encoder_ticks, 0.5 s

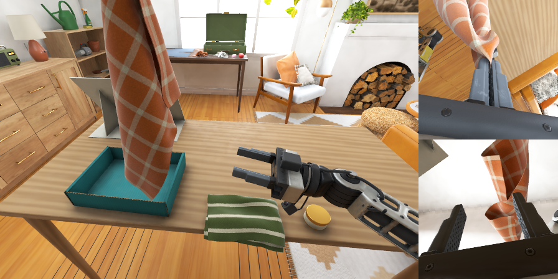R joints 35 47 -50 106 -30 35 -91, 434 -31 212, 17 98 10, -98 17 0, 60. L joints 148 27 -103 58 137 -107 91, 423 148 577, 20 -32 -93, 71 -60 36, 2. Torso joints 379. Base. Head 6 36. Camera 127 9 488, 81 8 -58, 10 -100 0
2445,2579,1478,3256,1704,2443,1010,60,3728,2352,879,2703,3603,831,3081,2,379,0,0,2048,2112,2453

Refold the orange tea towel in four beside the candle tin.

2508,2541,1448,3152,1730,2556,1000,60,3701,2354,905,2686,3634,798,2927,0,380,0,0,2048,2112,2453
